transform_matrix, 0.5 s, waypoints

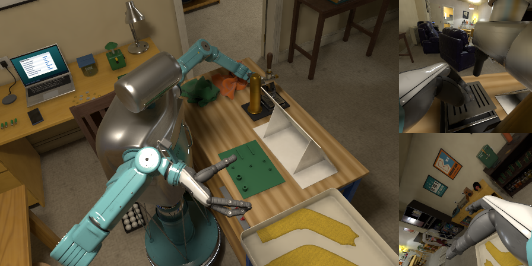R 409 -357 603, 93 37 1, 35 -89 -29, 96, tips 15 -12 123, 21 106 124, 4 106 125. L 489 568 61, 44 -60 -67, -80 -60 1, 1, tips 16 -35 124, 16 -57 126, 7 -45 63. Base. Camera 461 -762 1223, -20 65 -73, 98 18 -11
right matrix: 0.102 0.354 0.930 0.409 -0.272 -0.889 0.368 -0.357 0.957 -0.291 0.005 0.603; gripper: 0.096; thumb: 0.015 -0.012 0.123; index: 0.021 0.106 0.124; middle: 0.004 0.106 0.125
left matrix: 0.414 -0.797 0.439 0.489 -0.530 -0.603 -0.596 0.568 0.740 0.014 -0.672 0.061; gripper: 0.001; thumb: 0.016 -0.035 0.124; index: 0.016 -0.057 0.126; middle: 0.007 -0.045 0.063
base: 0.000 0.000 0.000

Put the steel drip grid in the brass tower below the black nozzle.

right matrix: 0.105 0.353 0.930 0.408 -0.272 -0.889 0.368 -0.357 0.957 -0.292 0.003 0.603
left matrix: 0.410 -0.805 0.428 0.486 -0.534 -0.593 -0.603 0.567 0.739 0.019 -0.673 0.049; gripper: 0.000; thumb: 0.019 -0.050 0.119; index: 0.019 -0.043 0.120
